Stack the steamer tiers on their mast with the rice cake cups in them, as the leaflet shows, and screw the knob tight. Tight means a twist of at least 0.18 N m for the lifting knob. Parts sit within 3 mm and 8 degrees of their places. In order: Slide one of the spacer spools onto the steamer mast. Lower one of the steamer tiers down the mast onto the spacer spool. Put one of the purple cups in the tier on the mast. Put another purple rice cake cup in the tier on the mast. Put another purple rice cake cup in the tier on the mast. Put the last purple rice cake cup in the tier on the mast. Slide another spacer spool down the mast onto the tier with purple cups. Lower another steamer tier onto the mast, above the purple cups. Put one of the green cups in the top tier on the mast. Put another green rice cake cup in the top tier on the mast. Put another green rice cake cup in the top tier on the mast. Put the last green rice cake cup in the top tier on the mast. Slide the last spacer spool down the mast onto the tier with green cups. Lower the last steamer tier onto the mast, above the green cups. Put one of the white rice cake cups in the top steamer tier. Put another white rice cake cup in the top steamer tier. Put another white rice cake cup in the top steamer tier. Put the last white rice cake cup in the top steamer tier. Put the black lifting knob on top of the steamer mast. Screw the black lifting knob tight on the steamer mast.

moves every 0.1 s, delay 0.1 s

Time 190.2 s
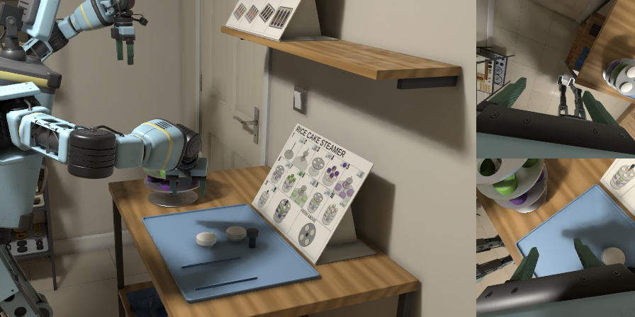C519 R471662621503586550600500494069e421602532 L397589773500600500548500412110e329570779

R522521458499505500500
R520520463500505500500
R516518471
R510516482500502500500
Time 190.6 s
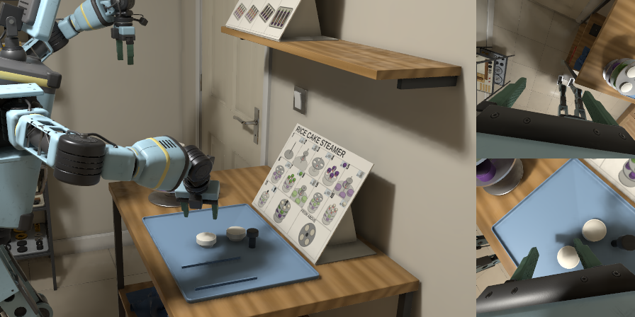C519 R479669605506587550599501487069e418603530 L397589773500600500548500412110e329570779

R505511492
R502505497
R500501500
hold
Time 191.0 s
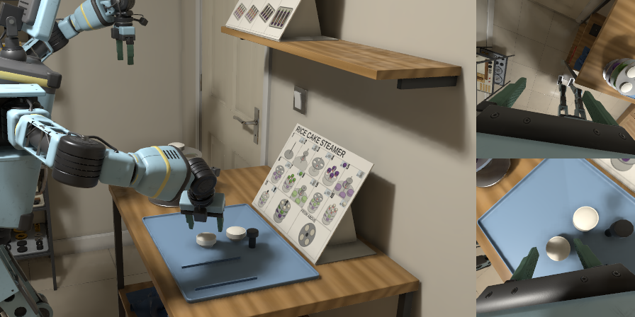C519 R482674600507587550599501485069e418604530 L397589773500600500548500412110e329570779

hold
hold
R501507501500500499500
R502515501
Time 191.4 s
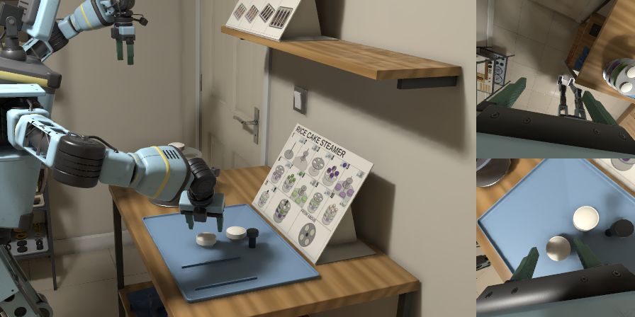C519 R482675600507587550599500485069e418604530 L397589773500600500548500412110e329570779

R501518501
R500516500
R500509500
R500503500
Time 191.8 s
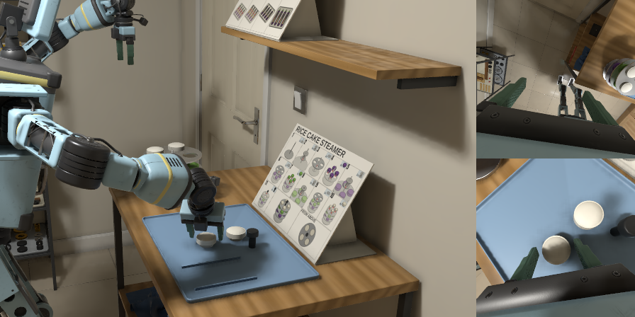C519 R483682600507587549599500485069e420605531 L397590773500600500548500412110e329570779

R500500500
R500500500500500500481
hold
hold
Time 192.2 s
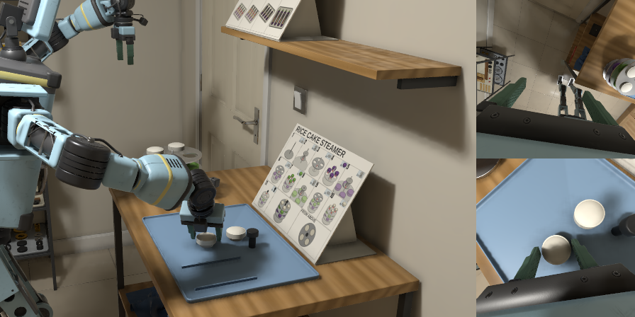C519 R483682600508587549599500485055e420605531 L397589773500600500548500412110e329569779

hold
R500499500
R500493500
R500486500
R499481500
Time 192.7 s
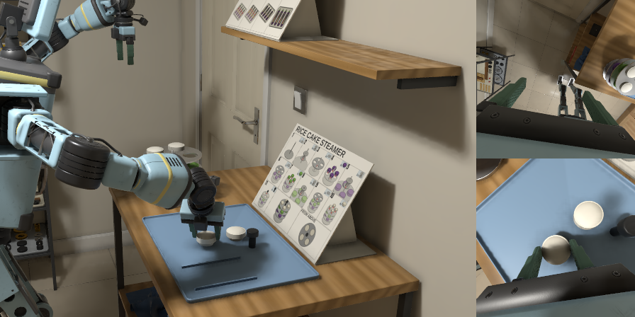C519 R483680600508587550599500485053e420605531 L397589773500600500548500412110e329570779

R499479500
R500481500
R500486500
R500493500
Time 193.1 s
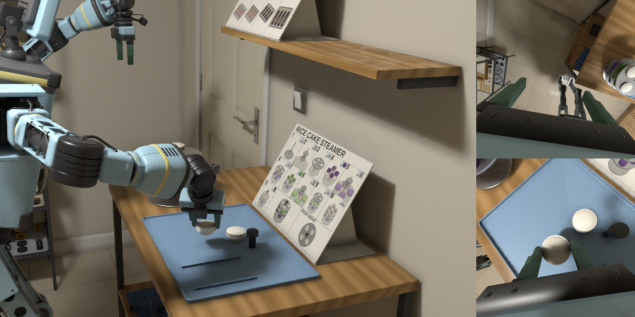C519 R483671600508587550599500485053e418603529 L397589773500600500548500412110e329569779

hold
hold
R499493505
R498485512
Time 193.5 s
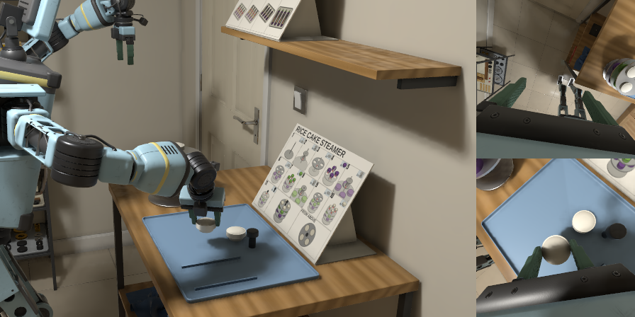C519 R482670601507587550599500485053e418603529 L397589773500600500548500412110e329570779

R496481523
R493481534
R492480542
R492478545
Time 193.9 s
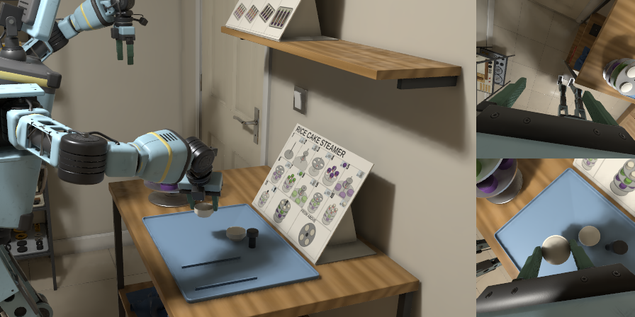C519 R480662612508587549599500485053e420603531 L397589773500600500548500412110e329569779

R491477546e519492518
R490477546500500500500
R491475546
R492475545
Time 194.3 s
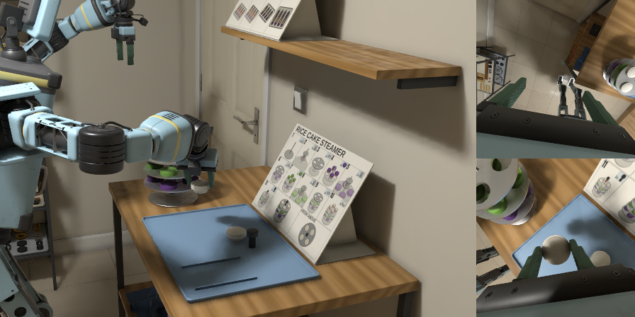C519 R476652632508587549599500485053e428600539 L397589773500600500548500412110e329570779

R492476545
R491477546
R491479547e519486534
R490482548
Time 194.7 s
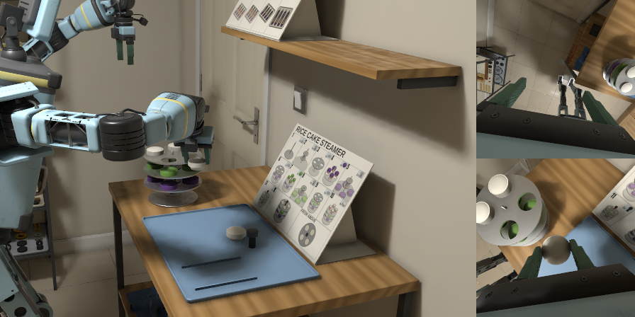C519 R472642652507587550599500485053e437596551 L397589773500600500548500412110e329570779

R489488550
R488494549
R490498545
R491502538
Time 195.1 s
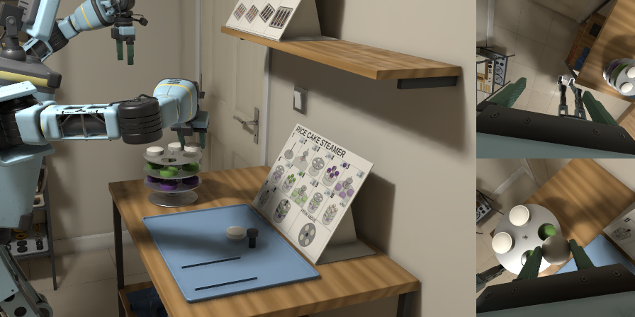C519 R468637673507587550599500486053e445591569 L397590773500600500548500412110e329570779

R494507526
R496509515e503499514
R498506506
hold
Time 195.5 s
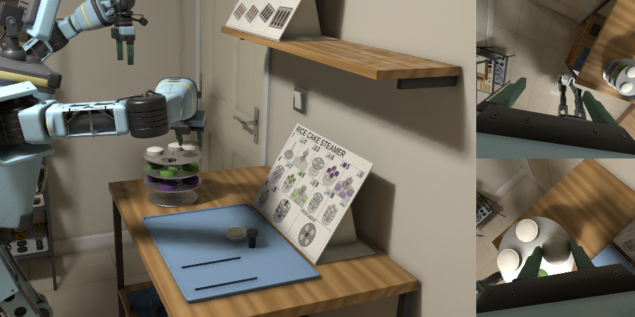C519 R465641683507587550599500485053e448591579 L397590773500600500548500412110e329570779

R500500500
hold
hold
hold
R500506500
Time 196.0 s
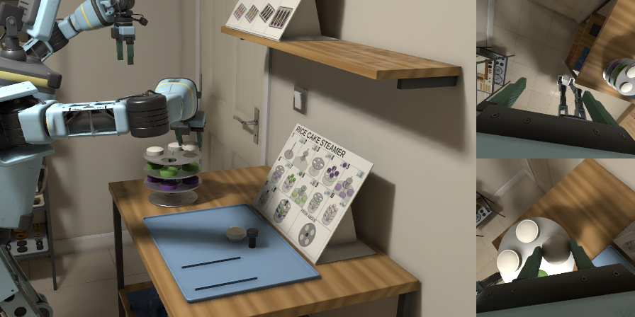C519 R465641684507586550599500485053e448591580 L397589773500600500548500412110e329570779

R500513500
R500515500
R500512500
R500508500
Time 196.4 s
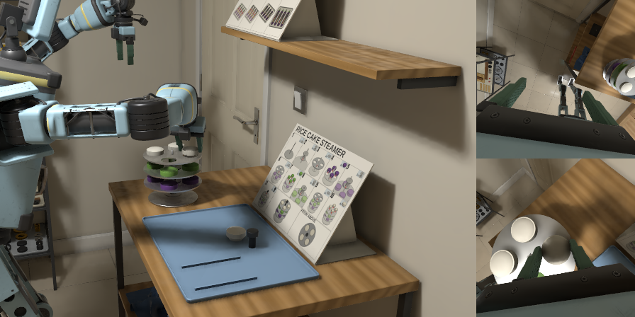C519 R465646684507586550599500486053e448594580 L397590773500600500548500412110e329570779

hold
hold
hold
R500500500499500500516
hold
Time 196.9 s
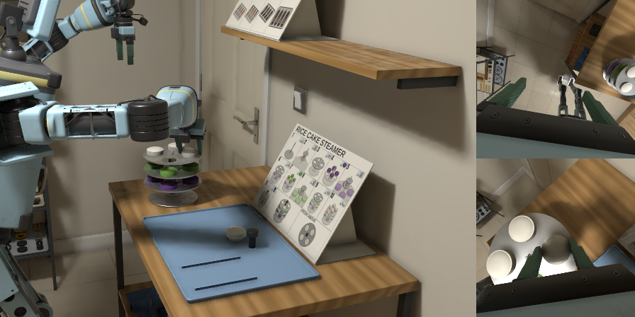C519 R465647684507587549599500486056e448594580 L397589773500600500548500412110e329570779

hold
hold
R500495500
R500486500
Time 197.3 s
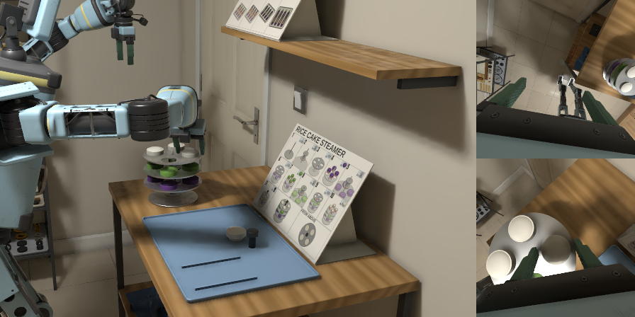C519 R465646684507587549599500486069e448593580 L397589773500600500548500412110e329570779

R504481492
R511485479
R518494466
R522504458
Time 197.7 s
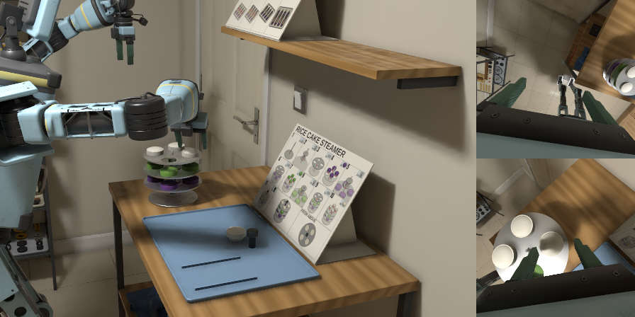C519 R468640678507587549599500486069e447592577 L397589773500600500548500412110e329570779

R523512455e489507465
R523517455
R523519456
R522522456
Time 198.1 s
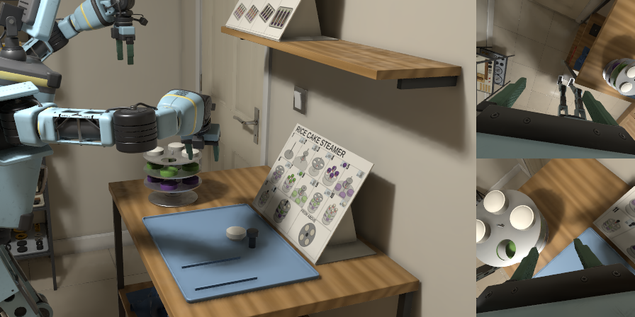C519 R478646658507587549599500486069e443595562 L397589773500600500548500412110e329569779

R522522457
R522523457
R522523457
R522523457
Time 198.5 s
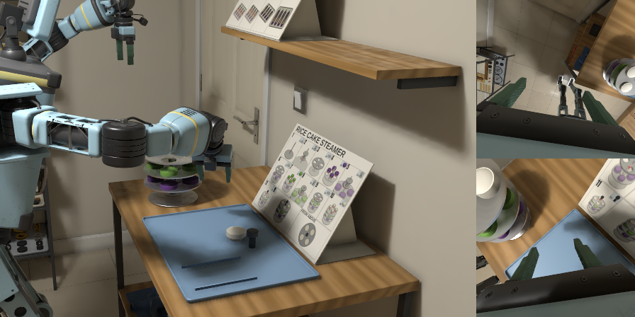C519 R489657637507587549599500486069e437602550 L397589773500600500548500412110e329570779

R522523458e492505488
R522523458e494504491
R521521460
R518521464
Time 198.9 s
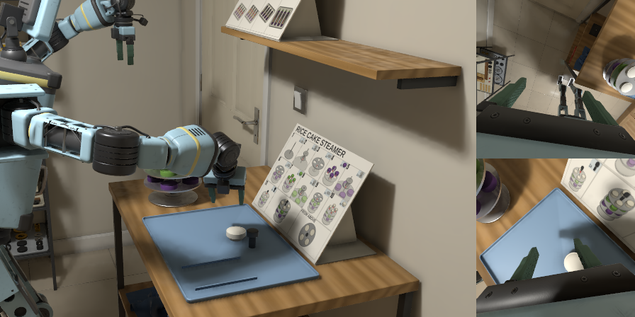C519 R499667619507587549599500485069e434604546 L397590773500600500548500412110e329570779

R513519473
R508517484
R504512493
R501506498
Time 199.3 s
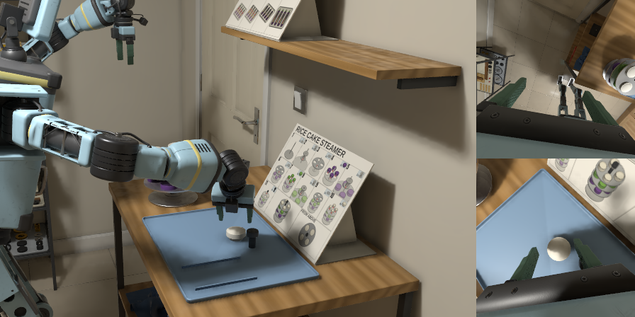C519 R503674611507587549599500486069e434607546 L397589773500600500548500412110e329570779

R501501499
hold
hold
hold
R500508501
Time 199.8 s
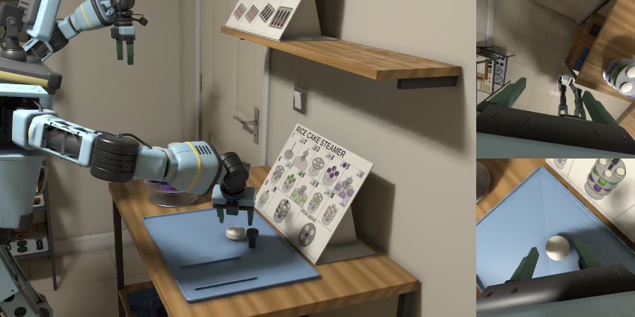C519 R503674610508587549599500485069e434607546 L397589773500600500548500412110e329570779

R501516501501500501500
R501519501
R501515501
R500509500
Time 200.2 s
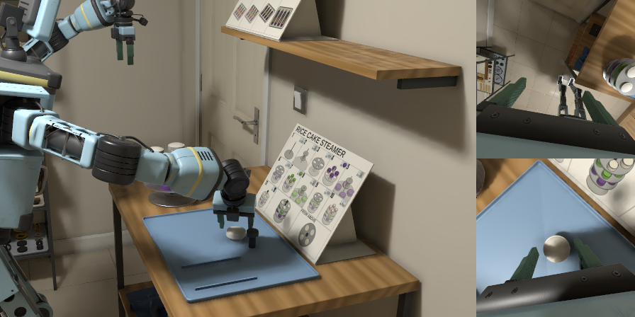C519 R503679611507587549599501485069e435609548 L397590773500600500548500412110e329570779

hold
hold
R500500500500501500481
hold
